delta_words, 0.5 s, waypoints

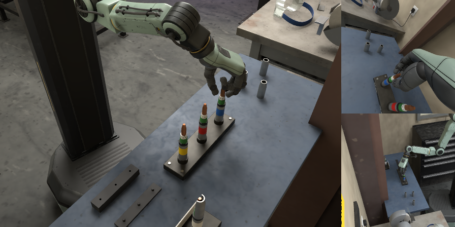R 145 612 720, 0 100 0, 100 0 7, 17, tips 20 38 148, 30 74 150, 8 74 150, -13 48 80. Base. Camera 767, 0 70 71, 100 0 0

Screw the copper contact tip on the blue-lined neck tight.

R away 3 close 11t500506500i500492500m500497500r500500499
